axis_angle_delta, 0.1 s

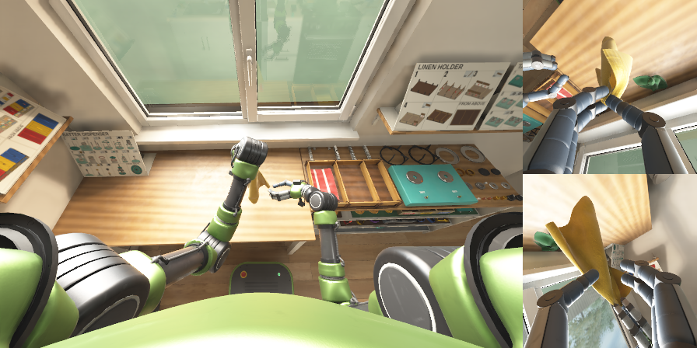R 457 -57 1076, 23 86 -45, -85 41 34, 30, tips 0 -24 145, 12 23 147, -12 23 147. L 519 46 1161, 20 -16 -97, 61 80 -1, 0, tips 0 2 142, 12 -10 148, -12 -10 147. Base. Head 0 58. Camera 102 -1 1779, 53 0 -85, 0 -100 0

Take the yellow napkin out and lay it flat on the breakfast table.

right position: -0.3 1.4 -0.2; rotation: 0.71 0.00 -0.71 5.0; gripper: 3.0; thumb: 0.0 0.0 0.0; index: 0.0 0.0 0.0; middle: 0.0 0.0 0.0
left position: 0.7 0.0 -1.0; rotation: -0.15 -0.04 0.99 9.6; thumb: 0.0 -0.2 -0.1; index: 0.0 0.2 -0.1; middle: 0.0 0.2 -0.1
base: 0.0 0.0 0.0
